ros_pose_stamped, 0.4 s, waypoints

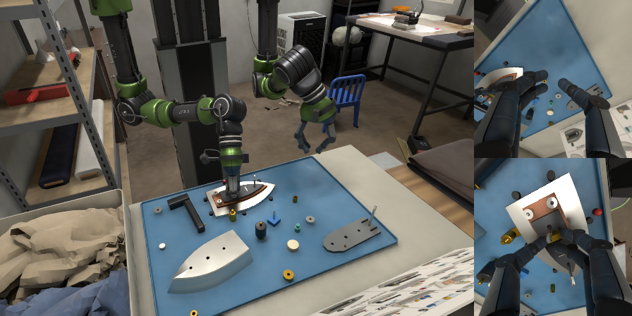R 383 -29 850, -1 1 -100, -94 33 1, 14, tips 0 -17 145, 12 19 147, -12 9 144. L 421 200 958, 0 0 -100, 68 73 0, 15, tips 0 16 146, 12 -16 147, -12 -15 146. Base. Camera 975 -220 1419, -76 26 -59, 36 93 -4
right_pose: {position: {x: 0.3827, y: -0.0285, z: 0.8496}, orientation: {x: 0.578, y: -0.816, z: -0.006, w: 0.002}}
right_gripper: {position: 0.0140}
right_thumb: {thumb_x: 0.0000, thumb_y: -0.0172, thumb_z: 0.1449}
right_index: {index_x: 0.0115, index_y: 0.0191, index_z: 0.1466}
right_middle: {middle_x: -0.0115, middle_y: 0.0088, middle_z: 0.1438}
left_pose: {position: {x: 0.4206, y: 0.2004, z: 0.9578}, orientation: {x: -0.368, y: -0.930, z: 0.000, w: 0.000}}
left_gripper: {position: 0.0148}
left_thumb: {thumb_x: 0.0000, thumb_y: 0.0165, thumb_z: 0.1455}
left_index: {index_x: 0.0115, index_y: -0.0159, index_z: 0.1469}
left_middle: {middle_x: -0.0115, middle_y: -0.0149, middle_z: 0.1464}
base: {forward: 0.0000, left: 0.0000, turn_left: 0.000}

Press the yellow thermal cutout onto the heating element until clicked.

right_pose: {position: {x: 0.3832, y: -0.0281, z: 0.8488}, orientation: {x: 0.577, y: -0.817, z: -0.005, w: 0.004}}
right_gripper: {position: 0.0199}
right_thumb: {thumb_x: 0.0000, thumb_y: -0.0209, thumb_z: 0.1450}
right_index: {index_x: 0.0115, index_y: 0.0226, index_z: 0.1467}
right_middle: {middle_x: -0.0115, middle_y: 0.0118, middle_z: 0.1438}
left_pose: {position: {x: 0.4205, y: 0.2004, z: 0.9578}, orientation: {x: -0.368, y: -0.930, z: 0.000, w: 0.000}}
left_gripper: {position: 0.0328}
left_thumb: {thumb_x: 0.0000, thumb_y: 0.0253, thumb_z: 0.1455}
left_index: {index_x: 0.0115, index_y: -0.0249, index_z: 0.1469}
left_middle: {middle_x: -0.0115, middle_y: -0.0248, middle_z: 0.1463}
base: {forward: -0.0003, left: 0.0005, turn_left: 0.000}
